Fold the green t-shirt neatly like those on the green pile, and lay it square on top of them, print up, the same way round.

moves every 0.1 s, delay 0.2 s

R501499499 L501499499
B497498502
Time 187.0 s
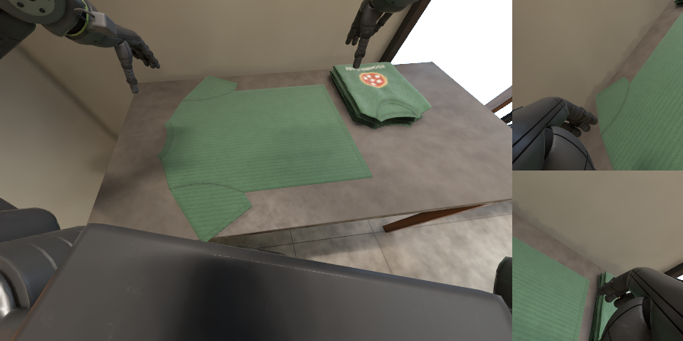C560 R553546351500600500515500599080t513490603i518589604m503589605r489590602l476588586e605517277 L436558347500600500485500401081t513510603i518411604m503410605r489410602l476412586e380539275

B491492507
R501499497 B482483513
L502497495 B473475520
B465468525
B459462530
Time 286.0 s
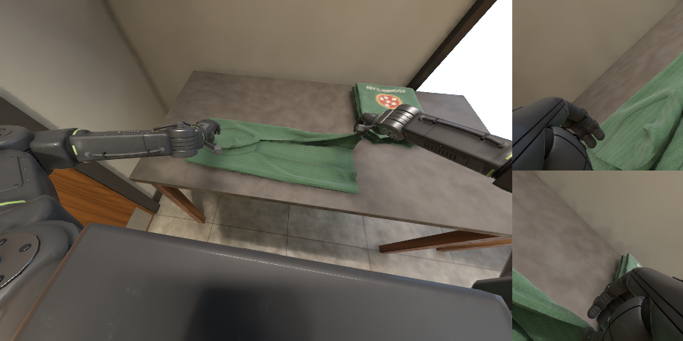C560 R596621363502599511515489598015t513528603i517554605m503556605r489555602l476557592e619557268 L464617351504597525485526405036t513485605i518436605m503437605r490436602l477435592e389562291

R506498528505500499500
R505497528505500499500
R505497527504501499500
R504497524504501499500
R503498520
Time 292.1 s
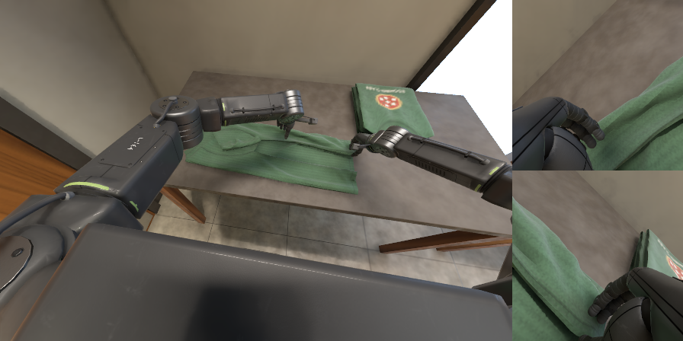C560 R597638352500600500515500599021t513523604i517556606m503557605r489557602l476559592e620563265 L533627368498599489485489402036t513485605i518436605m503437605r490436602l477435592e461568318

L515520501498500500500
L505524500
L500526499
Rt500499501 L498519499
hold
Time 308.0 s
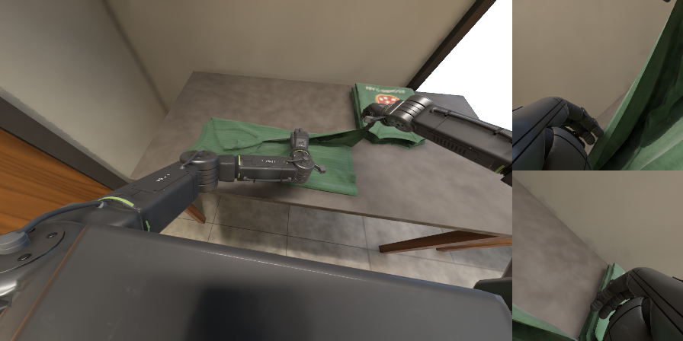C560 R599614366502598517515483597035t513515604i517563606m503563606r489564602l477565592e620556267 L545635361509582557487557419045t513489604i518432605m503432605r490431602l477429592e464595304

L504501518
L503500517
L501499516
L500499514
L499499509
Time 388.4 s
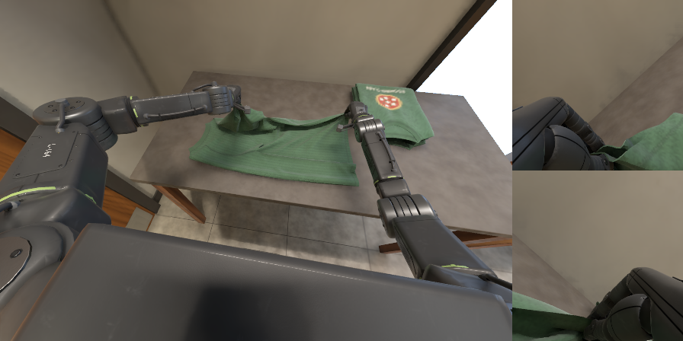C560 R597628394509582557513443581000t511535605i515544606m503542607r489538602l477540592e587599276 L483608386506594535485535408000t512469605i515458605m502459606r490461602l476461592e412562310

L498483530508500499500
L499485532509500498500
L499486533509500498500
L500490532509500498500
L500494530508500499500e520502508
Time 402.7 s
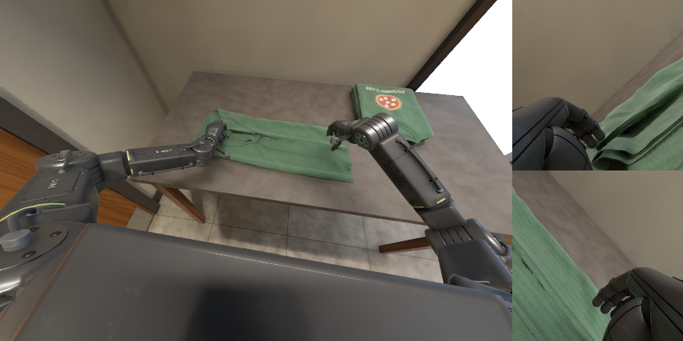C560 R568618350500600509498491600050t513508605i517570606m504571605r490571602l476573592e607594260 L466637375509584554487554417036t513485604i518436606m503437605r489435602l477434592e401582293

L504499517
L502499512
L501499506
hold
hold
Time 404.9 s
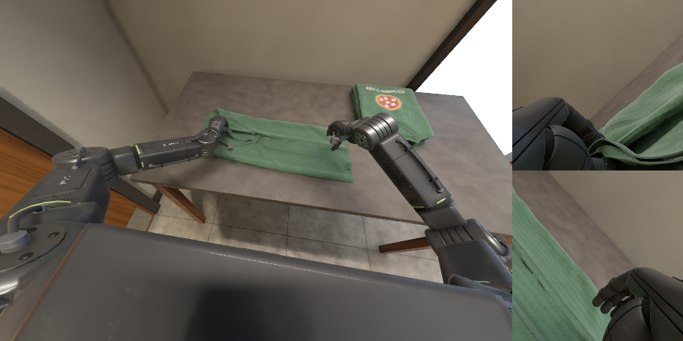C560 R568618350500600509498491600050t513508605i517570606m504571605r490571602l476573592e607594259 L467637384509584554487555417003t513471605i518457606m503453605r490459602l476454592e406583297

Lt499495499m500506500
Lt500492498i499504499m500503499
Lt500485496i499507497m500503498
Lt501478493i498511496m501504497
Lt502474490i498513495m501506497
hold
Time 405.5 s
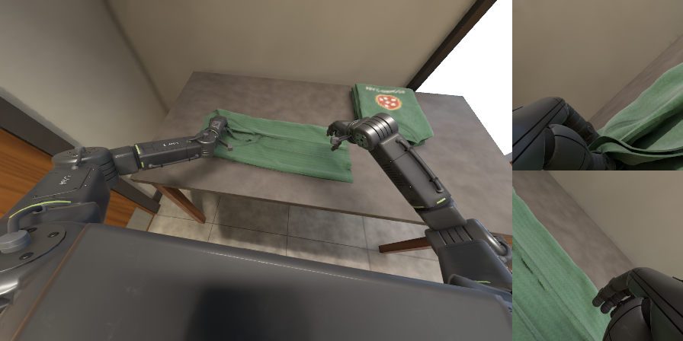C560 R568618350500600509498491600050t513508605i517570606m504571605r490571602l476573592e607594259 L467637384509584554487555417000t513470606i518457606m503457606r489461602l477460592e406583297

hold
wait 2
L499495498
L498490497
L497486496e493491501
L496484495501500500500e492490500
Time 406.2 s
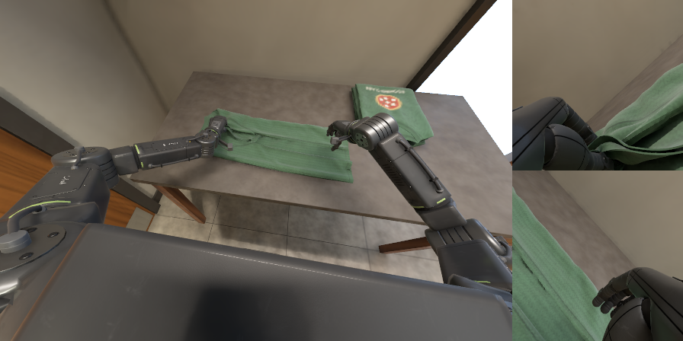C560 R568619350500600509498491600050t513508605i517570606m504571605r490571602l476573592e607594259 L467637383509584554487555417000t511469606i514457606m504457606r489461602l477460592e405583297

L496482494
L496480493
L496479492501500499500
L495478490
L495476488501500500500
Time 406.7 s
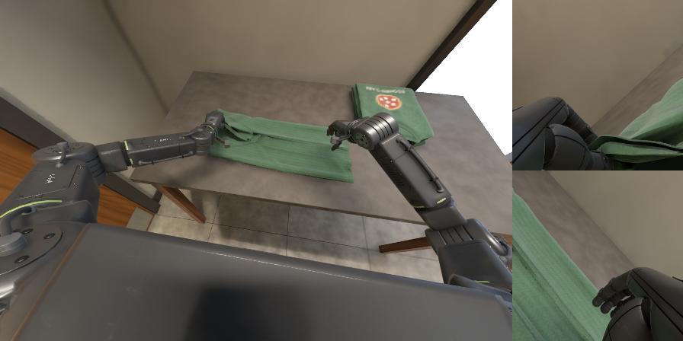C560 R568618350500600509498491600050t513508605i517570606m504571605r490571602l476573592e607594260 L465629381509583555487556418000t511469606i514457606m504457606r489461602l477460592e402579296

L494474486501500500500
L494474485501500500500
L493475485
L493482485501500500500
L494489485e490491493
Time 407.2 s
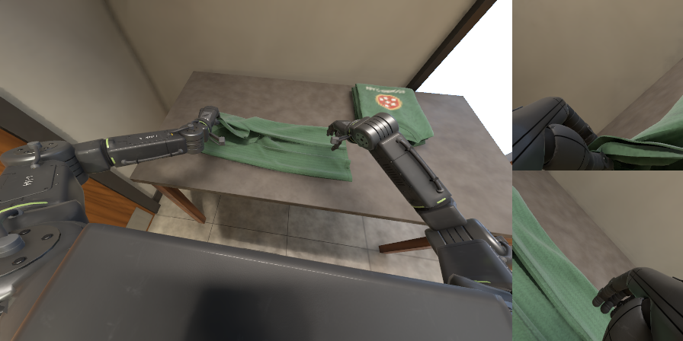C560 R568618350500600509498491600050t513508605i517570606m504571605r490571602l476573592e607594260 L463618376509582556487557419000t511469606i514457606m504457606r489461602l477460592e396574293

L495498485
L496504486
L496510486
L496514487
L497518487
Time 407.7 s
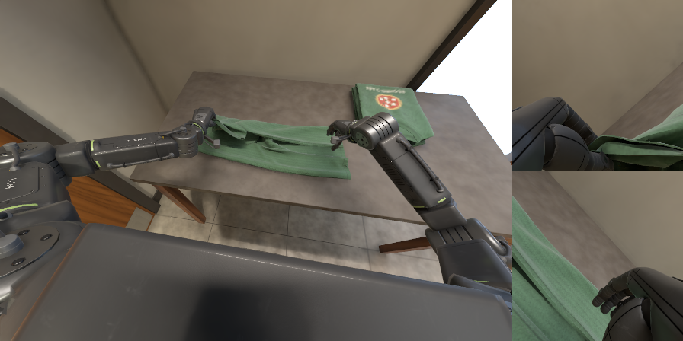C560 R568618350500600509498491600050t513508605i517570606m504571605r490571602l476573592e607594260 L461616370509582557487557419000t511469606i514457606m504457606r489461602l477460592e391571289

L497521488
L497523489
L498524490
L498524491
L498523493
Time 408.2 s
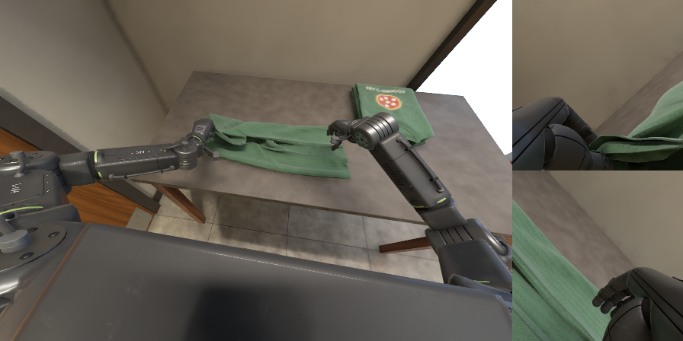C560 R568618350500600509498491600050t513508605i517570606m504571605r490571602l476573592e607594260 L459625365509582557487557419000t511469606i514457606m504457606r489461602l477460592e390574287

L498516495
hold
hold
hold
hold
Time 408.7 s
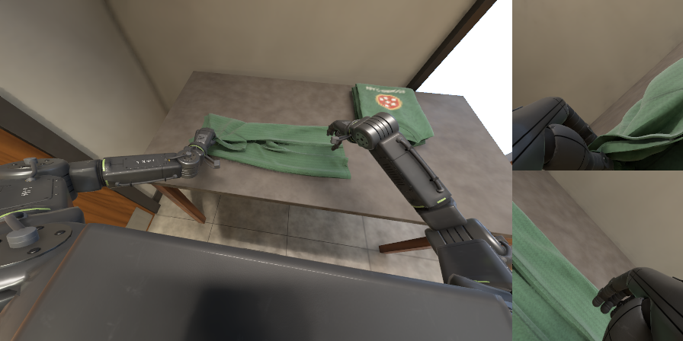C560 R568618350500600509498491600050t513508605i517570606m504571605r490571602l476573592e607594260 L458632363509582557487557419000t511469606i514457606m504457606r489461602l477460592e391578285

hold
R504501499501501500500t500502500i500498500m500497500r500497500l500497500 L501499500m500505497l499499500
R508502500501503500500i500499500m500499500r500496500l500496500 L501499501t503485494i502507497m500499498r499494502l498494501
R511504501502504500500t500508500i500497500m500498500 L501499502t502504499i503492501m500486500r499484502l497482502
R513506502503505500500t500503500m500498500 L501498502t501517499i502481500m500483500r499478501l499477500e502498504
R515508504503506500500t500506499i500497499m500497499 L500498502t501520499i502481500m500481500r500483499l502480499e502497504
R516509506503506500500t500499500i500499500m500498500 Li501485499r502491499l502489498
R516511507504507499500 L500499496499500500500t500506499i501494499r501493499l501495499
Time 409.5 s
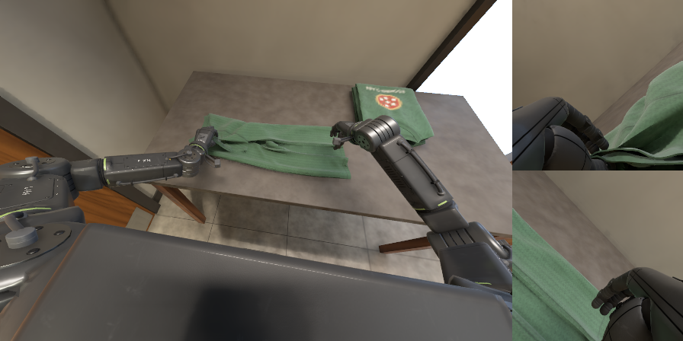C560 R572620351500599511503489599042t513513605i517567606m504568605r490567602l476569592e608595258 L459632364509582557487557419021t513477605i517444606m504443606r488443603l475441593e392578286

R516512508504507499500 L501499490498500500500
R516512509504507499500t500499500 L502498485497500500500
R516513509503506500500 L503497482497500501500
R514513510 L503497481496500501500
R512514511 L503497481496500501500
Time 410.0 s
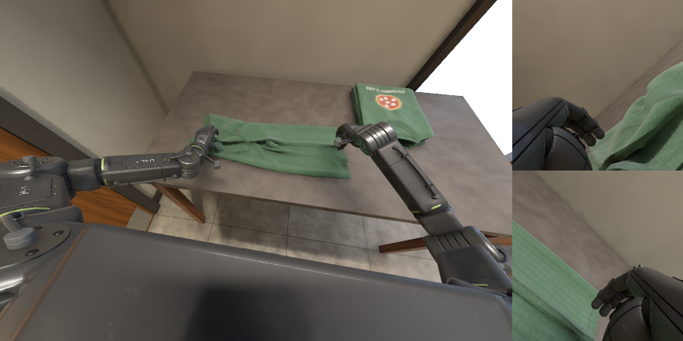C560 R579625355502599516513484598042t512512605i517567606m504566605r490567602l476569592e607597256 L459632361509583555487555418040t513487604i518435605m504434605r489434602l476433592e391577286

R511512511 L502497483496500501500
R508511509 L502497485497500500500
R505507505 L501498490498500500500
hold
R501500500
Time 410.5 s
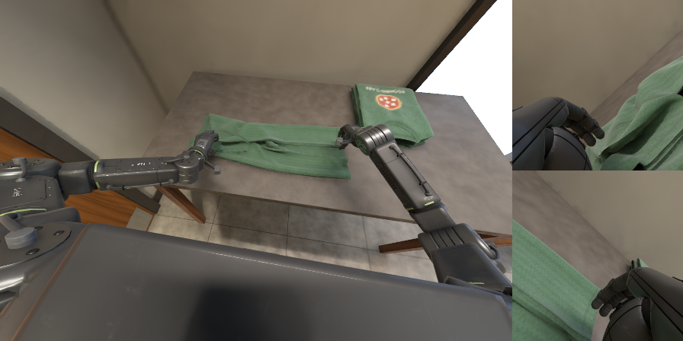C560 R584631360502599517515483597042t512512605i517567606m504566605r490567602l476569592e605598258 L460631353508586550487551415040t513487604i518435605m504434605r489434602l476433592e389576284

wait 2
R500499502 L503501498501500500500t500497500i500503500m500503500r500503500l501502500
R500499505499500500500 L507503496t500496500i500502500m500501500
R501501507498500500500 L510506496502500500500t500490499i500505499m500503499l500502500
R501502509498500500500 L511507497503500499500t500499500i500501500m500501500
R501504509498500500500 L511509499503500499500t500494500i500504500m500503500
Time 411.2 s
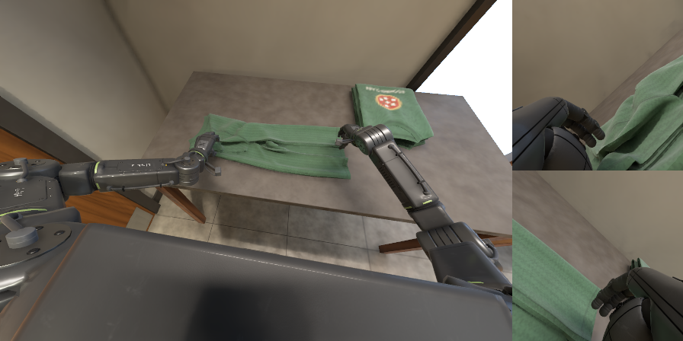C560 R584632361502599517515483597042t512512605i517567606m504566605r490567602l476569592e604598259 L461631353508586550487551415036t513485604i518436605m504436605r489436602l477434592e390576284

R501504509497500500500 L510509501503500500500t500504501i500499501m500501501
R500506507497500500500 L509509505502500500500
R500507506497500501500 L508509509m500499500e510507509
R501508505 L506505513e510504510
R501509503 L505502515501500500500e509502510
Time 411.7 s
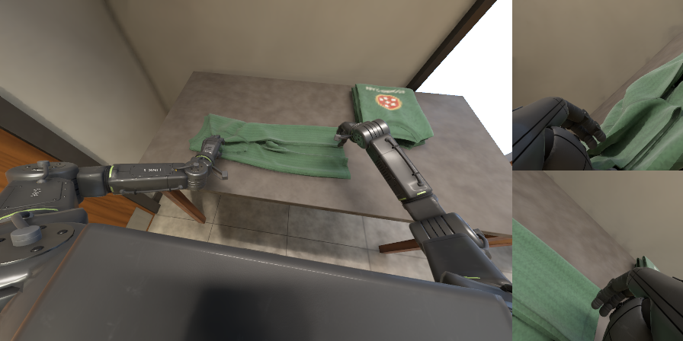C560 R585634365502599513515487598042t512512605i517567606m504566605r490567602l476569592e602597264 L466635353508584553487554417032t513482604i518438606m504438606r489437602l477435592e393581286

R501510501 L504499516
R500511500 L504499515
R500511500 L502498513
R500510500 L501499511
L500499507
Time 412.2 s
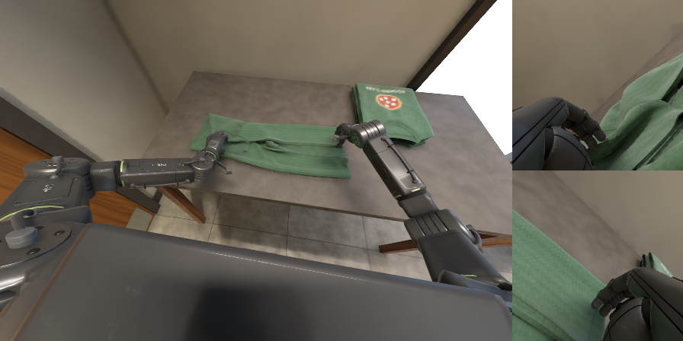C560 R585638367501599511515489598042t512512605i517567606m504566605r490567602l476569592e600598265 L468636360509584554487555417034t513484605i518438606m504437605r489437602l477435592e397582289

hold
R500500499
hold
hold
R500499500498500500500t500505500i500495500m500495500r500495500l500495500
R500499500496500500500
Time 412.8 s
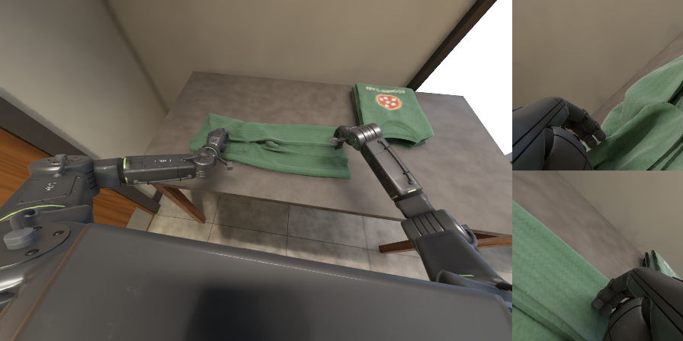C560 R585641367501599511515489598042t512512605i517567606m504566605r490567602l476569592e599598266 L468636363508584554487555417034t513484605i518438606m504437605r489437602l477435592e398582291

Rt500505500i500494500m500495500r500495500l500495500
Rt500505500i500494500m500495500r500495500l501495500
Rt500505500i500494500m500495500r500495500l501495500
Rt500505500i500494500m500495500r500495500l500495500
Rt500505500i500493500m500495500r500495500l500495500
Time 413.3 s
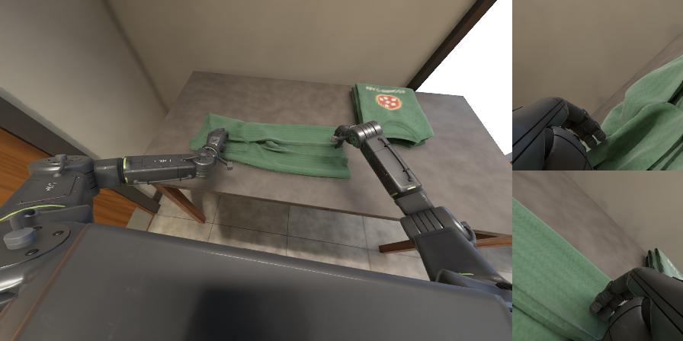C560 R585641367501600507515492599029t513518605i517560606m504560605r490561602l477562592e599598267 L468636363508584554487555417034t513484605i518438606m504437605r489437602l477435592e398582290

Rt500505500i500493500m499495500r500495500l500495500
Rt500505500i500493500m499495500r500495500l500495500
Rt500506500i500493500m500495500r500494500l500495500
Rt500506500i500493500m500495500r500494500l500495500
Rt500506500i500492499m500495500r500494500l500495500
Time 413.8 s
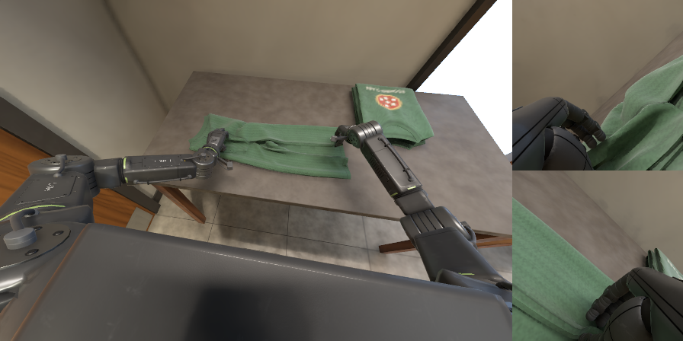C560 R585641367501600507515492599013t513525605i517549606m503552605r490553602l477554592e599598267 L468636363508584554487555417034t513484605i518438606m504437605r489437602l477435592e398582291

Rt500506500i500492498m500494500r500494500l500495500
Rt500507499m500494499r500494500l500495500
Rt500508499m500494499r500494500l500494500
Rt500504499i500498499m500494500r500495499l500494500
Rt500509497i500495498m500499499
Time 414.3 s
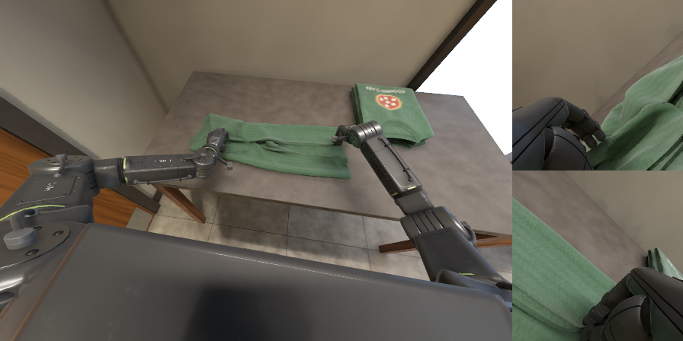C560 R585641367501600507515492599000t513530606i518542606m503544606r490543603l476546592e599598267 L468636363508584554487555417034t513484605i518438606m504437605r489437602l477435592e398582291

Rt501517495i499491497m501497498
Rt502525491i498489495m501495497
Rt502526490i498488494
hold
hold
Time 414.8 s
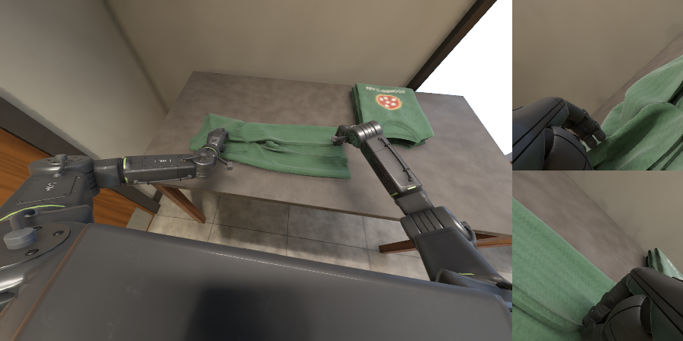C560 R585641367501600507515492599000t512532606i517543606m503542606r490538602l476540592e599598267 L468636363508584554487555417034t513484605i518438606m504437605r489437602l477435592e398582291

Ri499485494
hold
hold
hold
hold
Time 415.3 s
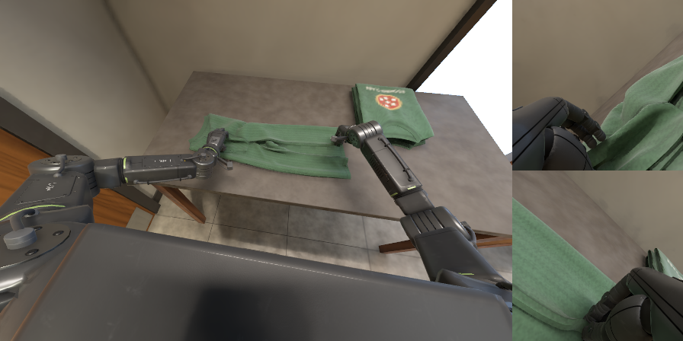C560 R585641367501600507515492599000t512533606i518543606m503542606r490538602l476540592e599598267 L468636363508584554487555417034t513484605i518438606m504437605r489437602l477435592e398582291

L498497498497500500500
L497495497494500501500
L496493496491500501500
L495493496490500502500
L495494497488500502500
L494494498487500502500
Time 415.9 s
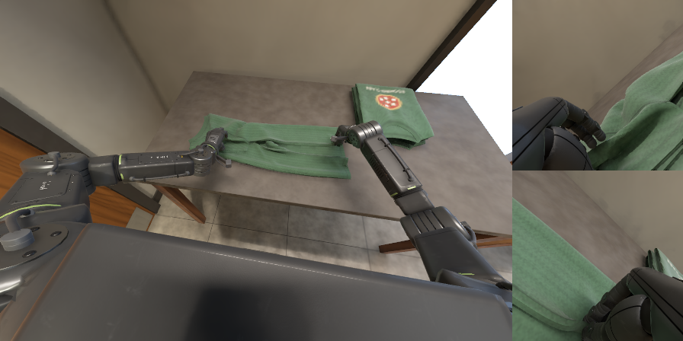C560 R585641367501600507515492599000t512533606i518543606m503542606r490538602l476540592e599598267 L467635362508588548487548413034t513484605i518438606m504437605r489437602l477435592e397580291

L494495498486500502500
L493496499485500503500
L493498500484500503500
L493500501484500503500e502485510
L494503502485501502500e504486510
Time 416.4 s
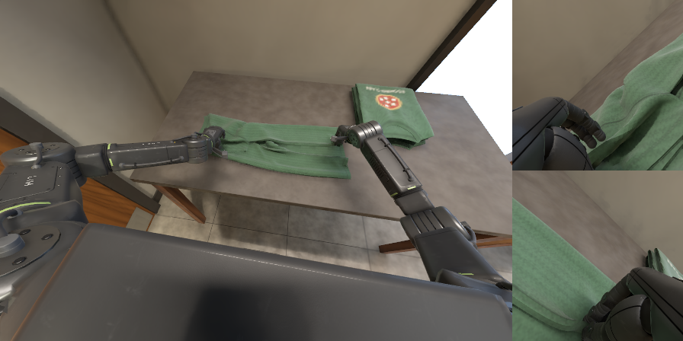C560 R585641367501600508515492599000t512533606i518543606m503542606r490538602l476540592e599598267 L465634361504596529485529405034t513484605i518438606m504437605r489437602l477435592e395574292

L495505502486501502500
L497507501489500502500
L498509500492500502500
L500511499496500501500
L500512499
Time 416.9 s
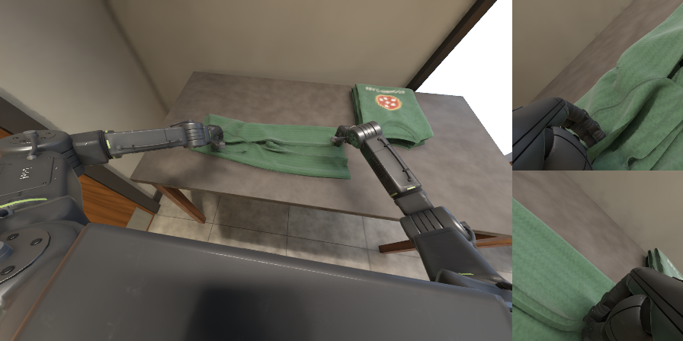C560 R585641367501600508515492599000t512533606i518543606m503542606r490538602l476540592e599598267 L462637361502600508484508402034t513484605i518438606m504437605r489437602l477435592e397570296

L501509499
hold
hold
hold
hold
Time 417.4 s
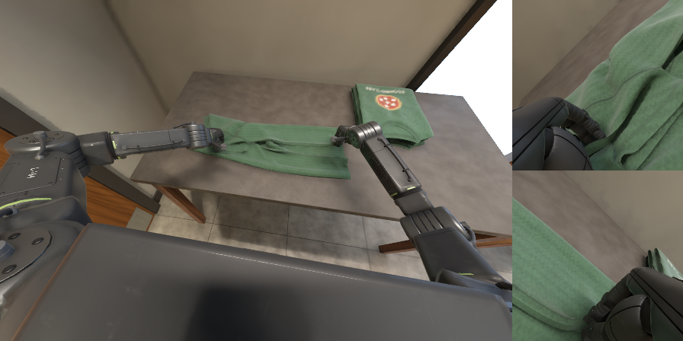C560 R585641367501600508515492599000t512533606i518543606m503542606r490538602l476540592e598598267 L462640361501600505484505401034t513484605i518438606m504437605r489437602l477435592e398571297

Lt500497500i500504500m500503500r500503500l500502500
Lt500494500i500506500m500505500r500505500l500504500
Li500506500m500505500r500505500l500504500
Lt500495500i500507500m500505500r500505500l500505500
Lt500495500i500507500m500505500r500505500l500505500
Li500507500m500505500r500505500l500505500
Lt500496500i500508500m500506500r500505500l500506500
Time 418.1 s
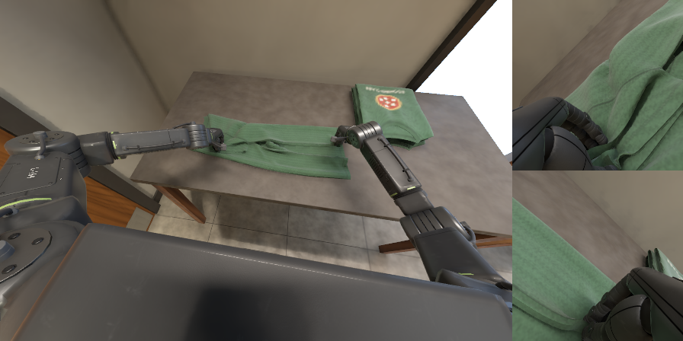C560 R585641367501600507515492599000t512533606i518543606m503542606r490538602l476540592e598598267 L462640361501600505484506401021t513478605i518446606m504443606r489443602l477441592e398571297

Lt500495500i500508499m500506500r500505500l500506500
Lt500495500i500509499m500506500r500505500l500506500
Lt500494499i500508498m500506499r500506500l501506500
Lt500493499i499507498m500506499r500506500l501506500
Lm500506499r500506500l500506500
